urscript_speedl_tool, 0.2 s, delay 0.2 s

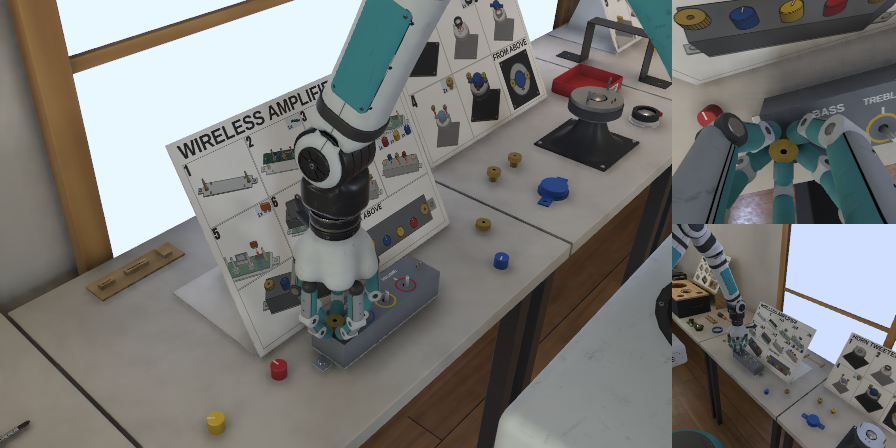R 0 644 687, 0 100 0, 92 0 -39, 19, tips 0 -18 147, 17 -5 146, 10 14 146, -10 13 146, -17 -5 147. Base. Camera 1505, 0 58 81, 100 0 0

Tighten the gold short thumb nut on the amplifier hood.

speedl(in_tool([0.000, 0.000, 0.000, 0.00, 0.00, 0.00]), a=5)
rq_move(219)
set_thumb([0.000, -0.014, -0.001])
set_index([0.015, -0.004, 0.001])
set_middle([0.010, 0.011, 0.001])
set_ring([-0.007, 0.012, 0.001])
set_little([-0.013, -0.008, 0.001])
set_base([0.000, 0.000, 0.00])
